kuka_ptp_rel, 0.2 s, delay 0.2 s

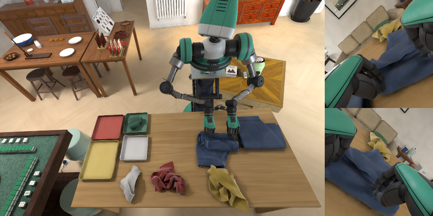R joints 51 34 -77 104 1 -70 79, 521 -50 49, 26 0 -97, 97 0 26, 1, tips 15 39 124, 21 55 125, 4 55 125, -12 51 122, -27 53 109. L joints 28 29 -50 106 -6 -66 58, 524 79 46, 26 -1 -97, -97 1 -26, 6, tips 15 -37 124, 21 -57 126, 4 -57 125, -13 -58 121, -28 -60 109. Torso joints 286. Base. Camera 1082 -307 1108, -61 -8 -79, 0 100 -9

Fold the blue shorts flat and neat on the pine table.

R: PTP_REL {A1 -0.02, A2 0.05, A3 0.03, A4 0.13, A5 0.00, A6 -0.07, A7 -0.01}
R: GRIP(5.3)
R: SET_little({little_x 0.0, little_y 1.0, little_z 0.0})
L: PTP_REL {A1 -0.02, A2 0.01, A3 0.02, A4 0.20, A5 0.01, A6 -0.18, A7 -0.03}
L: GRIP(5.7)
